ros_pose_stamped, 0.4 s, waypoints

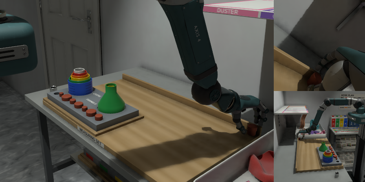R 724 -201 51, 37 -12 -92, 87 -28 39, 39, tips 15 20 124, 21 73 125, 4 74 125. Base. Camera -62 -587 477, 61 71 -37, 76 -65 1
pose: {position: {x: 0.7235, y: -0.2009, z: 0.0508}, orientation: {x: 0.792, y: 0.576, z: 0.117, w: 0.163}}
gripper: {position: 0.0391}
thumb: {thumb_x: 0.0150, thumb_y: 0.0196, thumb_z: 0.1245}
index: {index_x: 0.0209, index_y: 0.0734, index_z: 0.1252}
middle: {middle_x: 0.0040, middle_y: 0.0741, middle_z: 0.1251}
base: {forward: 0.0000, left: 0.0000, turn_left: 0.000}

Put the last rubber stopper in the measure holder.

pose: {position: {x: 0.7235, y: -0.2009, z: 0.0508}, orientation: {x: 0.793, y: 0.575, z: 0.117, w: 0.164}}
gripper: {position: 0.0235}
thumb: {thumb_x: 0.0151, thumb_y: 0.0279, thumb_z: 0.1245}
index: {index_x: 0.0209, index_y: 0.0661, index_z: 0.1252}
middle: {middle_x: 0.0040, middle_y: 0.0652, middle_z: 0.1251}
base: {forward: 0.0002, left: 0.0000, turn_left: 0.000}
